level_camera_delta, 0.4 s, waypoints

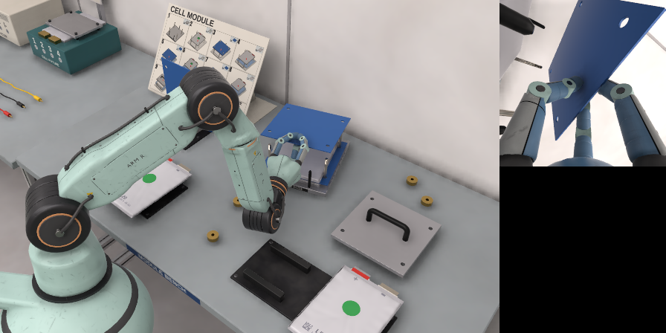R 106 851 1068, 39 -21 90, -9 -98 -19, 0, tips 0 -9 145, 5 5 146, -4 4 146. Base. Camera 991, -2 66 75, 100 2 0

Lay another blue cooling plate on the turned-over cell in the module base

R500514500501500500526t500522486i473483477m526483476 B500500500
